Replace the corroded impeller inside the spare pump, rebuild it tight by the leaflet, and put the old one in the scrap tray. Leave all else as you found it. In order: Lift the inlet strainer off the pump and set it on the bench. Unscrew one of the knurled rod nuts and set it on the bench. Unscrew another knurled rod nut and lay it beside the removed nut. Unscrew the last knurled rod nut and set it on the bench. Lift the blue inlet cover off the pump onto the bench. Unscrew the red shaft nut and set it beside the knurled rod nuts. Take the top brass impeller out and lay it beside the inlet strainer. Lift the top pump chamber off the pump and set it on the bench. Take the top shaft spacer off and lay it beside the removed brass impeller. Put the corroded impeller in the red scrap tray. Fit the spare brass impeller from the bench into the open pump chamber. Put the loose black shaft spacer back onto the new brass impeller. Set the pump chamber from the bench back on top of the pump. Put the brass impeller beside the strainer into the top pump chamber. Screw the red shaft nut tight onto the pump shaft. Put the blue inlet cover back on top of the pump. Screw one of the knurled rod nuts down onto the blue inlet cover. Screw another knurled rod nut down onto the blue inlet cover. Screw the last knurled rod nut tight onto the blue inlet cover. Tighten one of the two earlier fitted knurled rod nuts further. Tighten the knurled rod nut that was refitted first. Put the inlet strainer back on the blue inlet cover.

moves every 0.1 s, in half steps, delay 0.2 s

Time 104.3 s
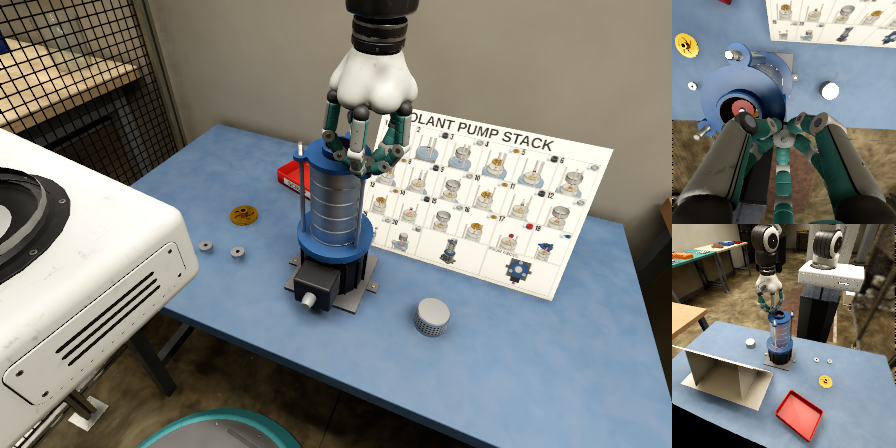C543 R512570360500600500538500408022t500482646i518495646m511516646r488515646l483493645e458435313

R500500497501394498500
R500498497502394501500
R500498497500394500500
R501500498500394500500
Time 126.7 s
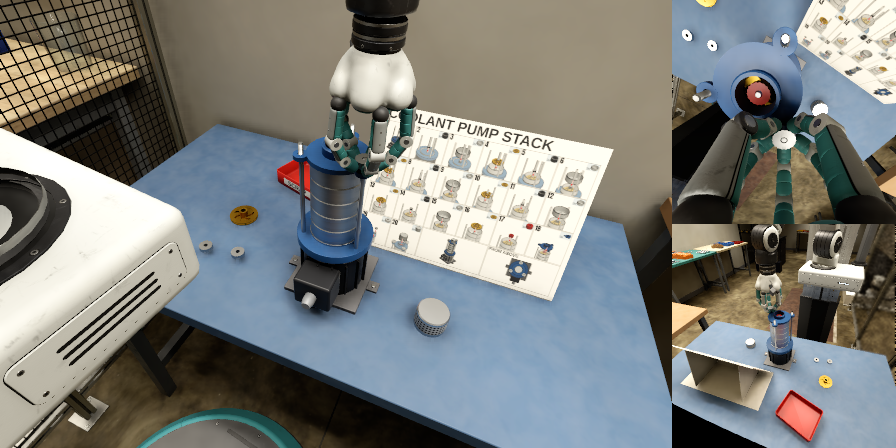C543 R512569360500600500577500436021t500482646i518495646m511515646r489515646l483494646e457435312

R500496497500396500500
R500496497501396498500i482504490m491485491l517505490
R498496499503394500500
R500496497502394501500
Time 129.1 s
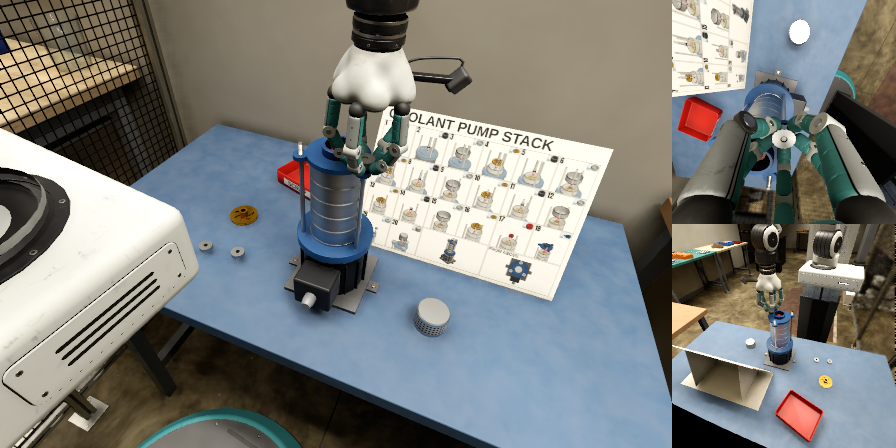C543 R512569360499600500413499451024t500480647i519495647m512516647r488516647l481493647e457435312

Rt500497499i503499499m502502499r499503499l497499499
Rt500497500m503503500r498503500
R498498499500504500500i502499500m502502500
R498496499500516500500l498500501
R500494497500532500500i501499501
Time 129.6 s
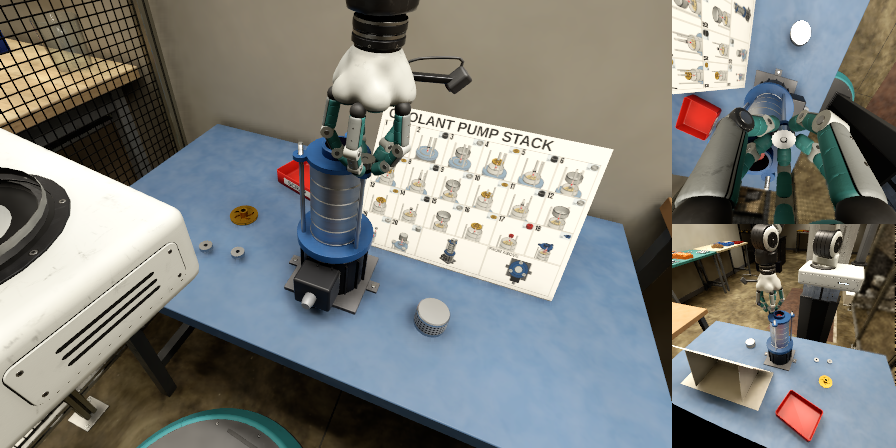C543 R512569359500600500413500451029t500477646i522494646m513518646r487518646l479492646e457435312

R500494497500552500500m500501500
R500496497500572500500t500499500
R501496498500588500500
R501496498500598500500
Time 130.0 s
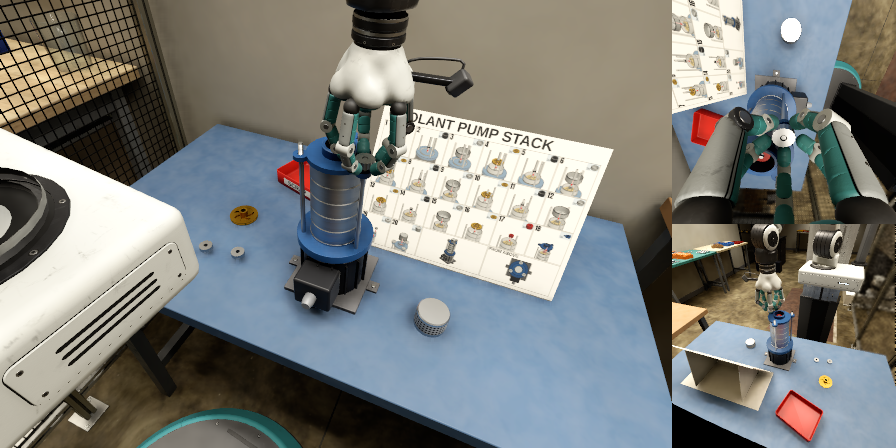C543 R512568359500600500406500467032t500476646i523493646m514519646r486520646l477492647e457434312

R498498499500602500500
R498498499500602500500
R500498497500602500500
R500498497500602500500
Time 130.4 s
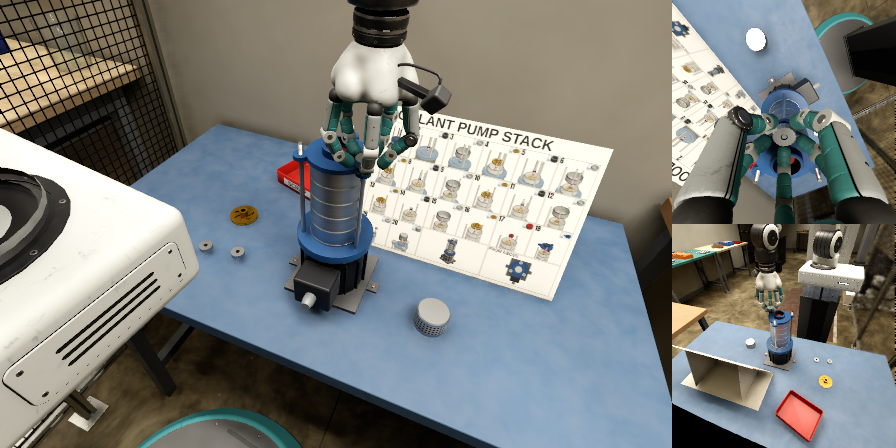C543 R512568360500600500409500542033t500475646i523493647m514520646r486520646l477492647e457434312

R500498497500602500500
R500498497500602500500
R500500497499602502500
R498500499499604502500
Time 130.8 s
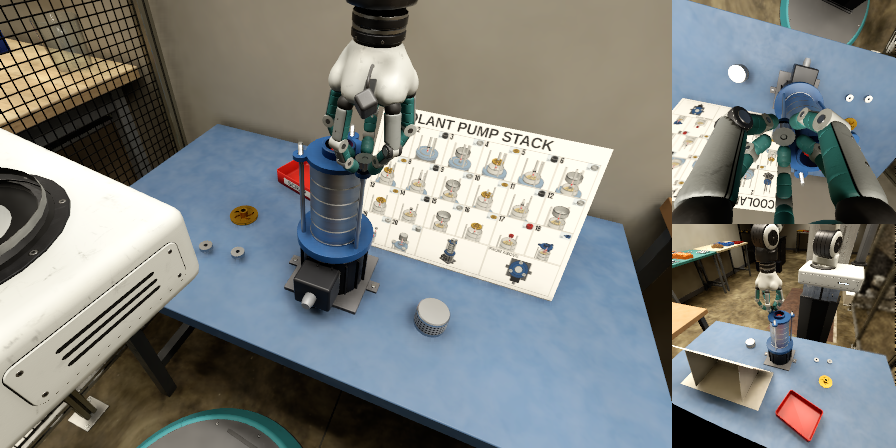C543 R512568359500600500464500593033t500475646i523493647m514520646r486520646l477492647e456434311

R500498500500604500500
R501498498500602500500
R500500497500602500500
R500500497500598500500
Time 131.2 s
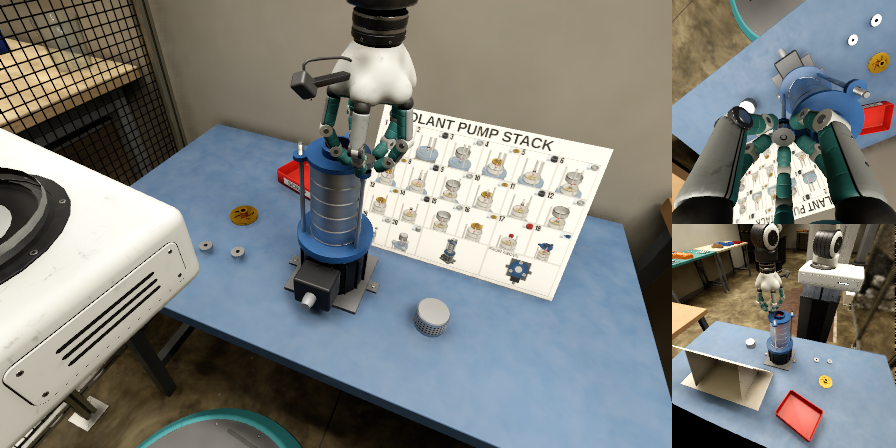C543 R512568360500600500540500592033t500475646i523493647m514520646r486520646l477492647e457434312

R500500497500588500500
R500500497500574500500
R500502497500554500500
R498504499500534500500t500502501i497501500m499499501r501499501l502501500
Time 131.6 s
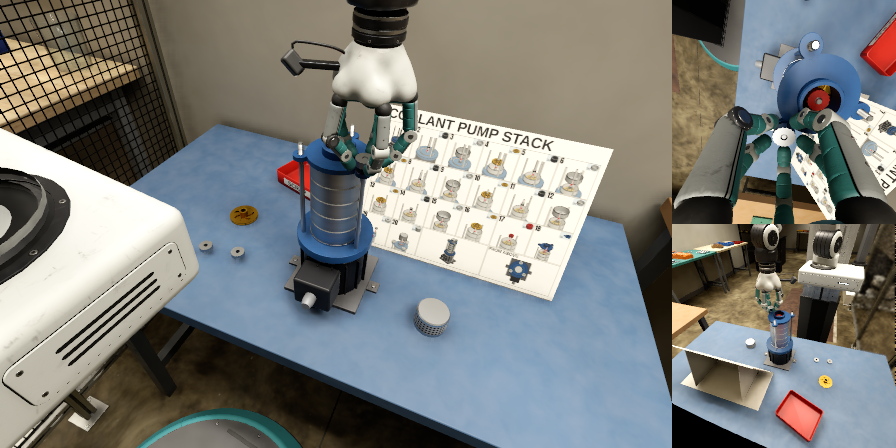C543 R512568359500600500591500542033t500475646i523493647m514520646r486520646l477492647e457434312

R498502499500512500500t500504501i495502500m498497501r502497501l505502500
R501500498501494498500t500505500i494502500m497496500r503496500
R501498498503480500500t500506500i494502500m497495500r504495500l505502500
R500498497502468501500i499500499m497495499r504495499l501500499
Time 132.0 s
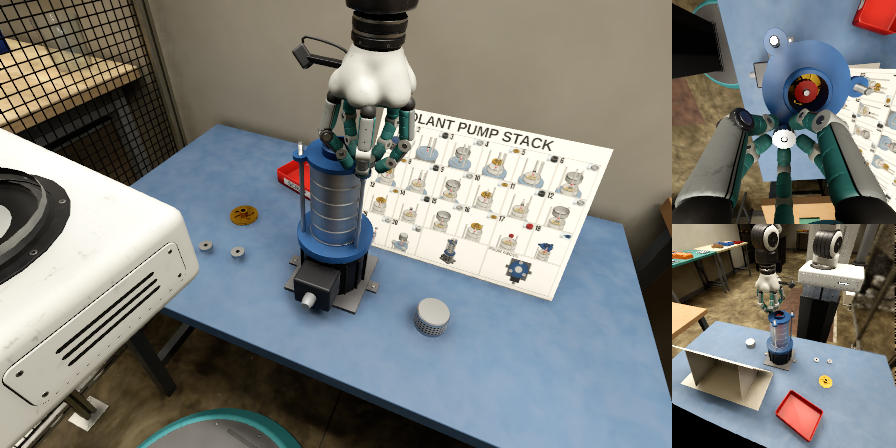C543 R512569360500600500599501516030t500477647i521493647m514519647r486519647l478493647e457435312

R500498497500448500500t500503499i495501498m498497498r503497498l504501498
R500500497500428500500t500507495i488503493m494491494r507491493l511504494
R500500497500412500500t500512493i482505490m491486490r510486490l516506491
R500498497500402500500t500513492i480505488m490484489r512485488l518507489
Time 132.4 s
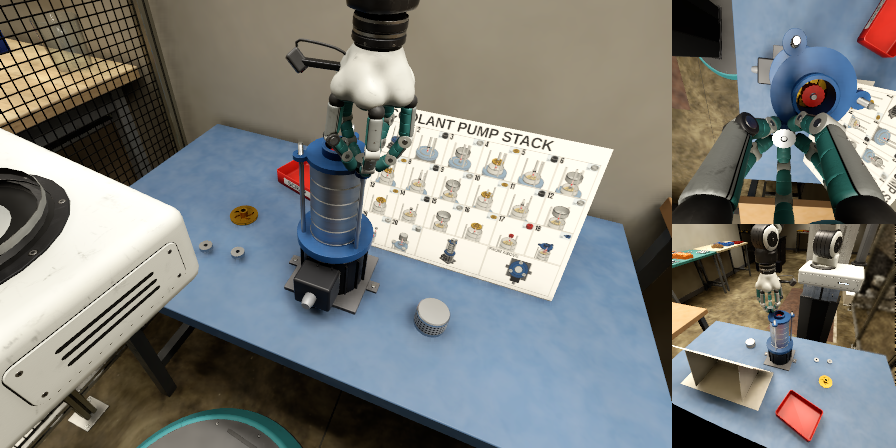C543 R512569360499600501594500534024t500480648i520494648m512517648r488516648l480493647e457435312

R500496497501398498500i481505489r512486489l517507490
R500496497501398498500m491485490
R500496497500400500500r512486490
R498496499500398500500t500512494
